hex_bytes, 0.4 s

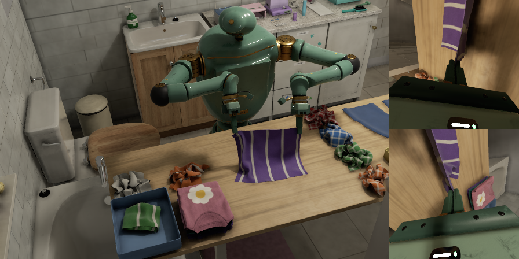R 96 1070 1346, 8 83 -55, 13 -55 -82, 2. L 380 1120 1379, -4 83 -56, -7 55 83, 2. Base. Camera 1243, -4 62 79, 100 7 0

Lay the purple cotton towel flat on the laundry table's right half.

84A6158E68818B56F1F807C097A84477E8017F4F7F800800800
